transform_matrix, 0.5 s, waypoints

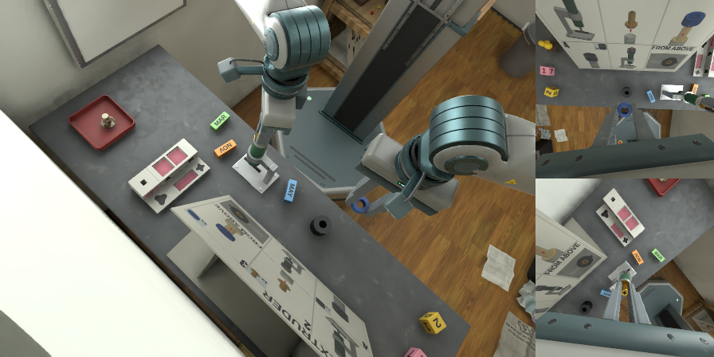R 599 -108 956, 0 0 -100, -81 -59 0, 15. L 613 121 1003, 0 0 -100, 10 -99 0, 30. Camera 919 11 1543, -39 -8 -92, -59 78 18
right matrix: 0.587 -0.810 0.002 0.599 -0.810 -0.587 0.003 -0.108 -0.001 -0.003 -1.000 0.956; gripper: 0.015
left matrix: 0.995 0.102 -0.002 0.613 0.102 -0.995 -0.002 0.121 -0.002 0.002 -1.000 1.003; gripper: 0.030

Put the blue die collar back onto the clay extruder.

right matrix: 0.587 -0.810 0.001 0.598 -0.810 -0.587 0.001 -0.107 0.000 -0.001 -1.000 0.953; gripper: 0.009
left gripper: 0.025
